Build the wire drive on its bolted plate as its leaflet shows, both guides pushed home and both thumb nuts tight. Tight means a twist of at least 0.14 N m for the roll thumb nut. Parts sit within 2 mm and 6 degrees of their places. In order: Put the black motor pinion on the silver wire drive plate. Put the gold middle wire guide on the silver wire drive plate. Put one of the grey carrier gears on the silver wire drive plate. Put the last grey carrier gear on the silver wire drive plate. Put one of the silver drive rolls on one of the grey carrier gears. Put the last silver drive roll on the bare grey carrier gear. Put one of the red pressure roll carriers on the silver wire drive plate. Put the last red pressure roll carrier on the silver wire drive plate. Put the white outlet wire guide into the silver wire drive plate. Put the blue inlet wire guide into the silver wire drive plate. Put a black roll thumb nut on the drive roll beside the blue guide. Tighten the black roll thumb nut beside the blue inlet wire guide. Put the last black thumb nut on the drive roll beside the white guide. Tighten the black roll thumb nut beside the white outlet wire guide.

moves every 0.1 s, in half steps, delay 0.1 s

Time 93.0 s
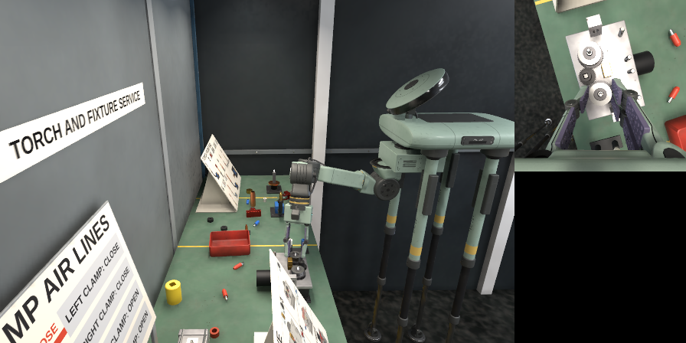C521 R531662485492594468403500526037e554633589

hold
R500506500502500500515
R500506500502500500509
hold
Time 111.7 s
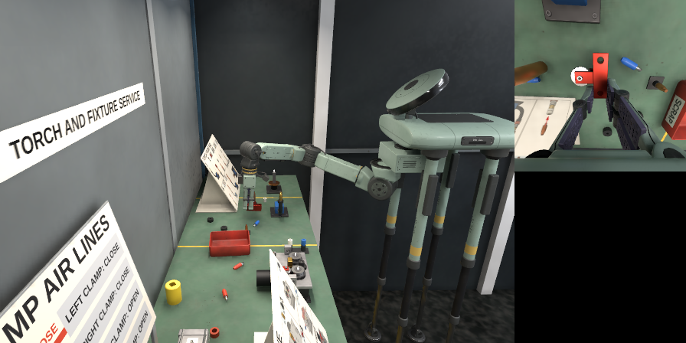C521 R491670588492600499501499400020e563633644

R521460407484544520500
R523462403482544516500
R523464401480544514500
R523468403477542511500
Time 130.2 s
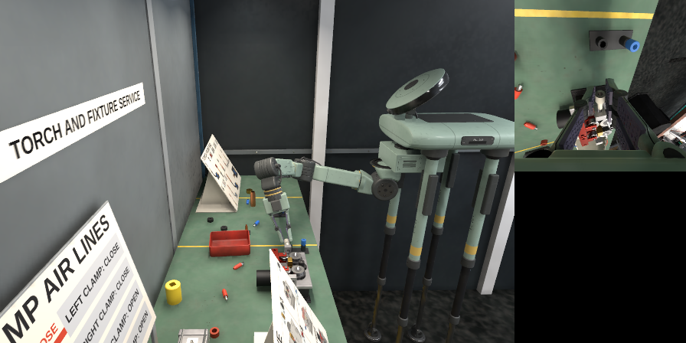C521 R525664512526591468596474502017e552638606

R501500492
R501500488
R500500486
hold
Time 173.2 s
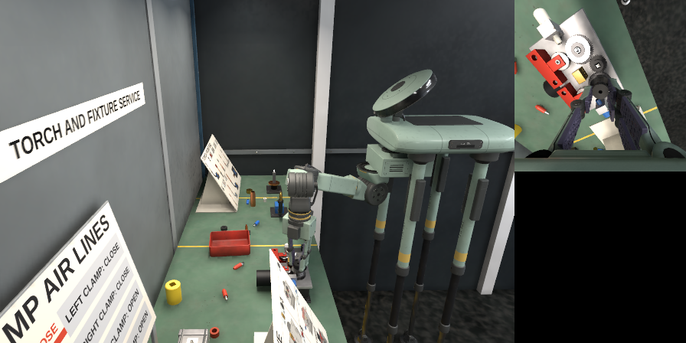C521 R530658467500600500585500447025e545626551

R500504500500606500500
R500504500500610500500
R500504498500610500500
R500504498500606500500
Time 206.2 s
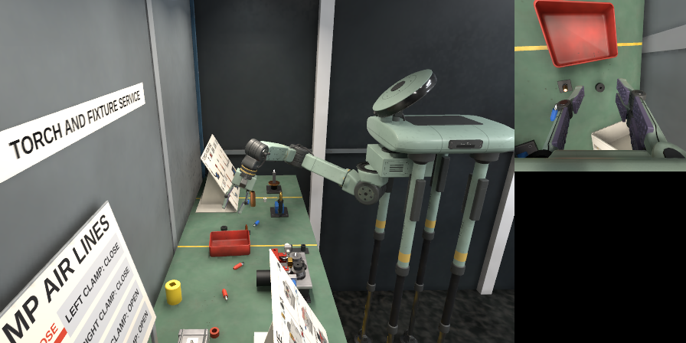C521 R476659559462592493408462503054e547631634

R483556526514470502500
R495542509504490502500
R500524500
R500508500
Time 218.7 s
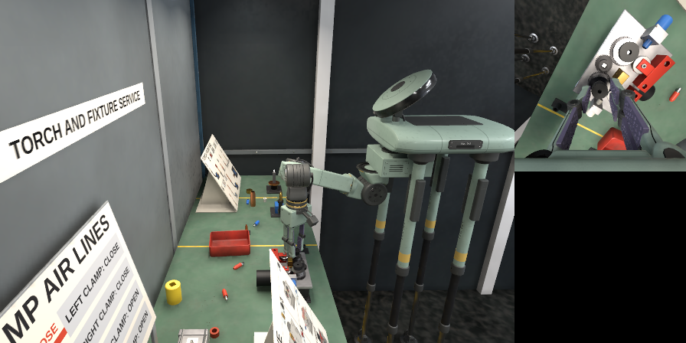C521 R530658486500600500424500435032e539626571

R500500498500390500500e500506496
R500500498500388500500e504490502
R500498500500390500500
R500500500500388500500
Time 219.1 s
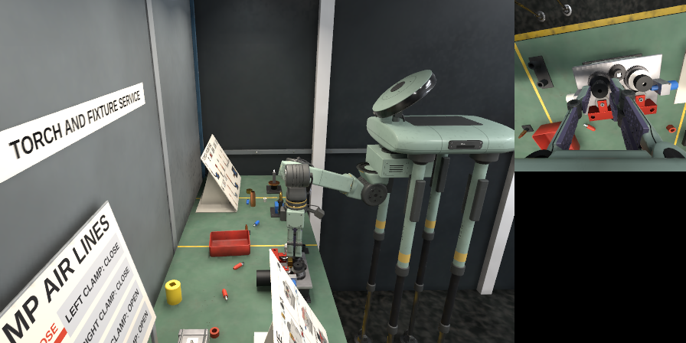C521 R530658485500600500495500400032e539625571

R500502498500392500500e500500498
R500500498500392502500e504486502
R502498500500392502500
R502500500500398500488
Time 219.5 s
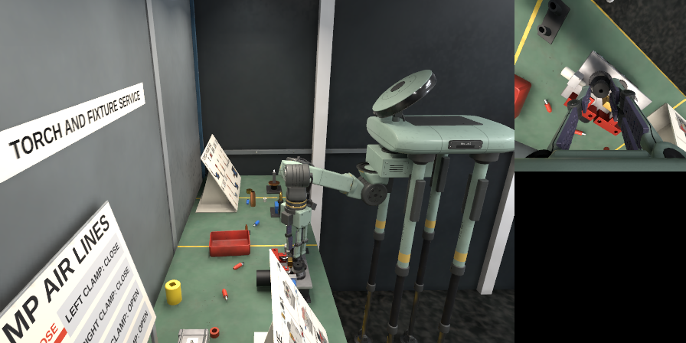C521 R530658485500600500570500429032e539625571

R500500500500438500500
R500500500500486500500
R498500502502546500500
R498500502500590500500
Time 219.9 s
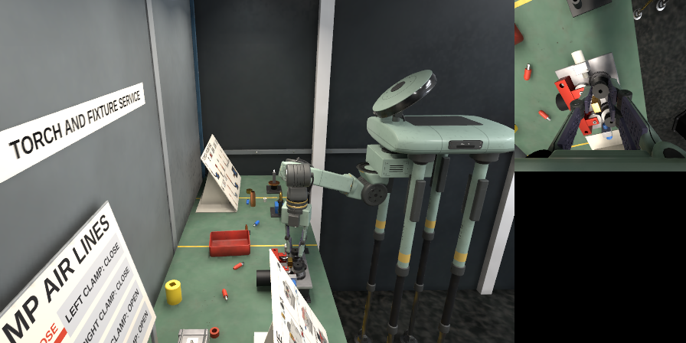C521 R530658485500600500595500468026e539626571

R498498502500608500492
R498498502500614500500
R498498502500614500500
R498498502500612500500
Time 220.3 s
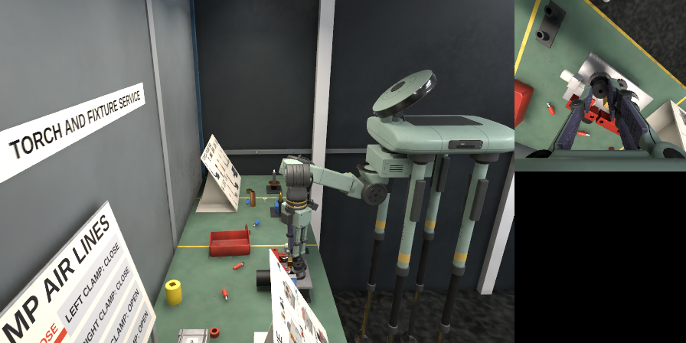C521 R530658485500600500549500413025e540623572

R498498500500612500504
R498498500500612500500
R498498500500612500500
R498498500500612502500
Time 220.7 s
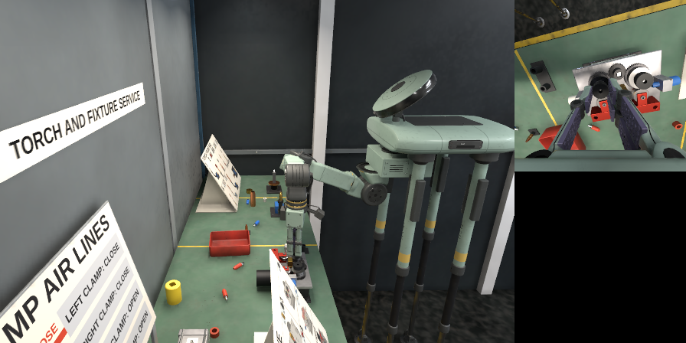C521 R530658486500600500468500405025e541619573

R498498500500612502500e506486503
R498498500500612502500e502496502
R498498500500612500500
R498498498498612500500e498502500
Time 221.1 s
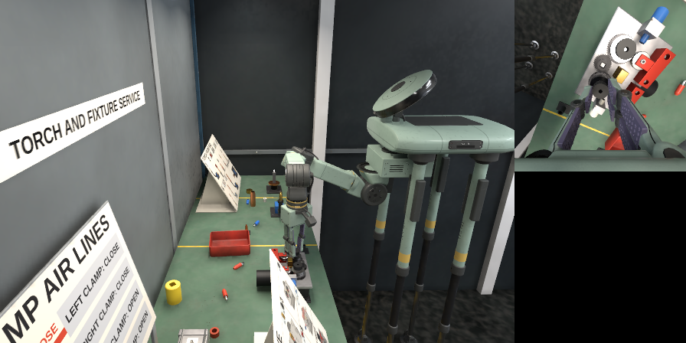C521 R530658486500600500408500460025e542616573

R498498498500612502500
R498498498500612502500e500500500
R496498500500612502500e498504500
R496498500498612502500
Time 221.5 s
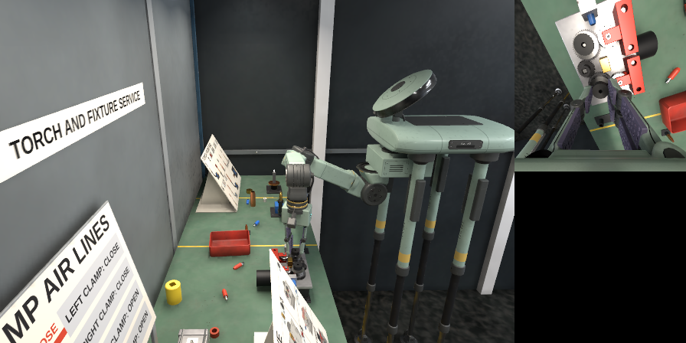C521 R531658486500600501409500541025e543615573

R496498500500610502500e500500500
R496498500500612502500
R496498500500614502500e500502498
R496498500500612502500e498506498
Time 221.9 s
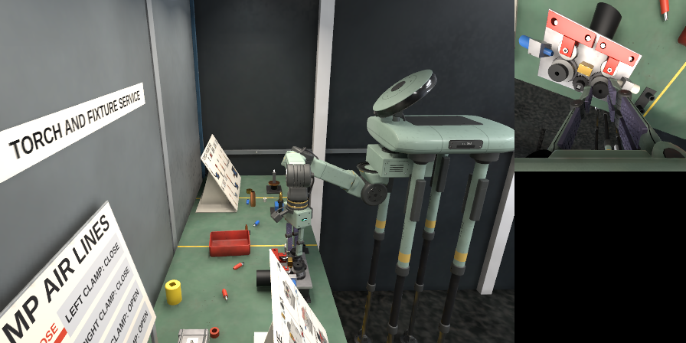C521 R531658486500600500470500595025e543615573

R496498500500610500500
R496498500500610500500e500500500
R496498500500610502500
R496498500500612502500e506488501
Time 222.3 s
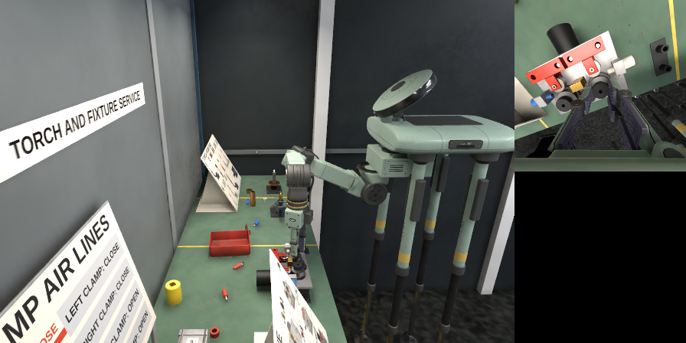C521 R531658485500600500550500587025e542616573

R496498502500612502500
R496498502500604500500
R496498502500568500500
hold
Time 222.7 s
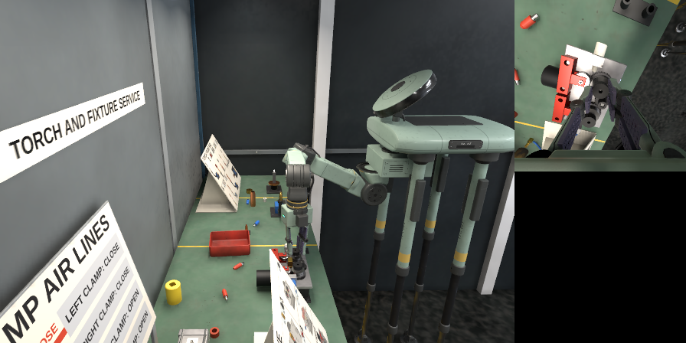C521 R531658485500600499597500522025e544612574

hold
hold
R498498502502498502515
R498498502502488502507
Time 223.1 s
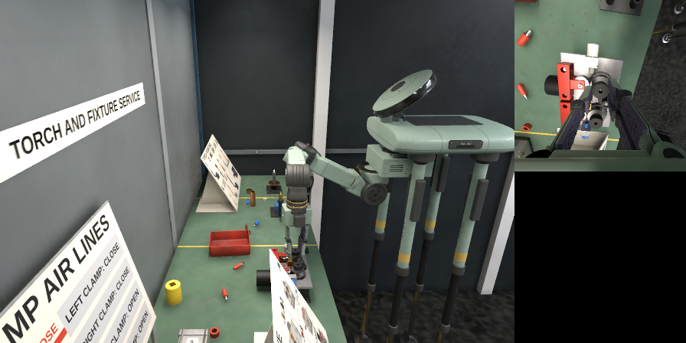C521 R530658485500600499599500512025e545611574

R498498502500450500500
R500500500500410500500
R500500500500392500500
R502500500500388500500
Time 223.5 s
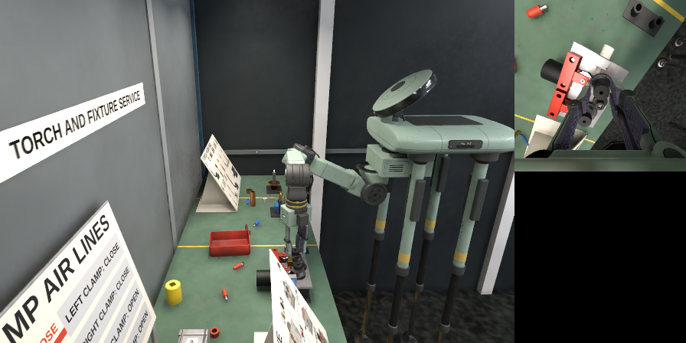C521 R530658485500600500584500555032e544613574

R502500502500388500500
R502500500500388502500
R500500500500388502500
R500500500500388500500
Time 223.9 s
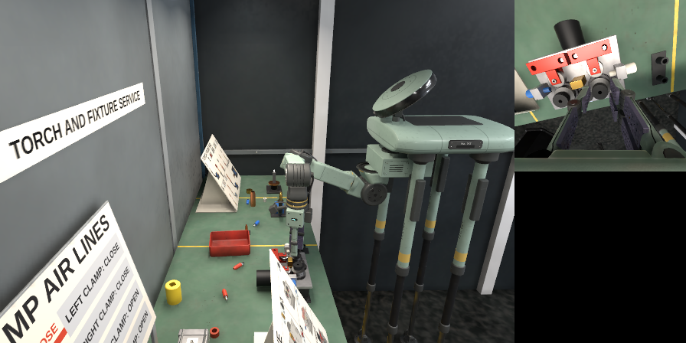C521 R530658486499600500515501599032e541618573

R500502502502390500500e491526493
R500500500502388500500
R498500500500390500500
R498500500500388500500
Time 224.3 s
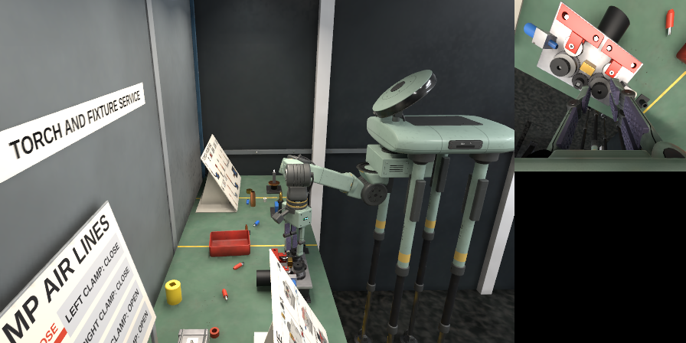C521 R530658486500600500437500578032e540623572

R498500502500390500500
R500500500500390500500e500496502
R500500500500390500500
R500500500500388500500
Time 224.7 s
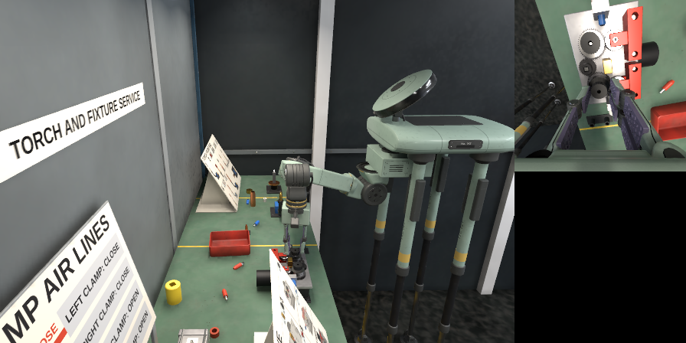C521 R530658486500600500400500506032e539625571

R498502498500388500500e502498500
R498500498500390500500
R500498500500388500500e500500500
R500500500500390500500
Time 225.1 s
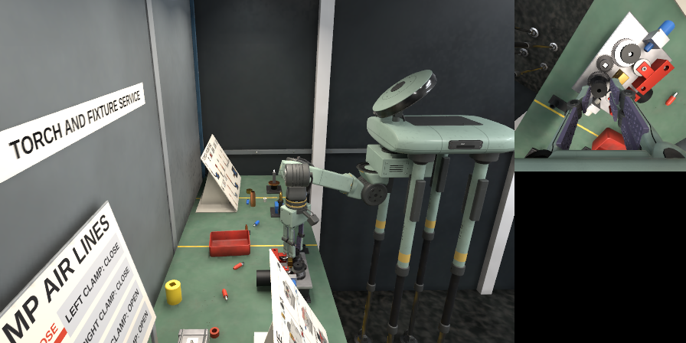C521 R530658486500600500429500429032e539625571

R500500498500390502500e502494502
R500500498500390500500
R500500500500388500500
R500502500500386500500e498506498
